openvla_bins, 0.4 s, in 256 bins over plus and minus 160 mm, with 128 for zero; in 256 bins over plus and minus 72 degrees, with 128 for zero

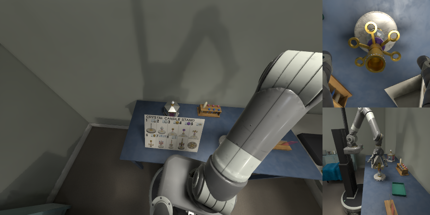R 545 193 742, 0 59 80, -63 63 -46, 148, tips 0 -89 177, 30 122 159, 0 83 181, -30 122 160. Base. Camera 905, 0 -60 -80

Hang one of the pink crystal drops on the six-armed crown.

128 120 119 128 128 128 228 128 138 128 128 128 128 128 119 127 128 128 128 128 128 128
